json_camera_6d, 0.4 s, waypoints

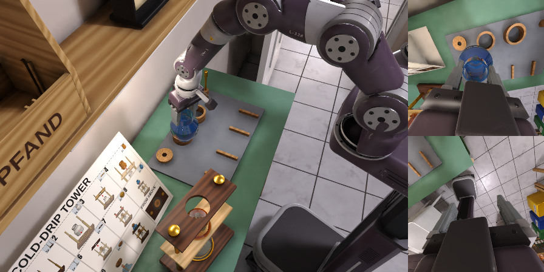R 440 -352 1075, -1 62 79, 67 -58 46, 94. L -63 -63 1012, -11 55 83, 75 -50 43, 56. Base. Camera 959, 1 -61 -79
{"right": {"position": [0.440, -0.352, 1.075], "rotation": [-0.739, -0.535, 0.409, 0.674, -0.577, 0.462], "gripper": 0.094}, "left": {"position": [-0.063, -0.063, 1.012], "rotation": [-0.653, -0.670, 0.352, 0.748, -0.501, 0.435], "gripper": 0.056}, "base": [0.000, 0.000, 0.000]}

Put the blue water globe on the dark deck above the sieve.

{"right": {"position": [0.440, -0.352, 1.074], "rotation": [-0.739, -0.536, 0.408, 0.674, -0.577, 0.461], "gripper": 0.094}, "left": {"position": [-0.044, -0.018, 0.854], "rotation": [-0.894, -0.429, 0.132, 0.421, -0.698, 0.579], "gripper": 0.047}, "base": [0.000, 0.000, 0.000]}
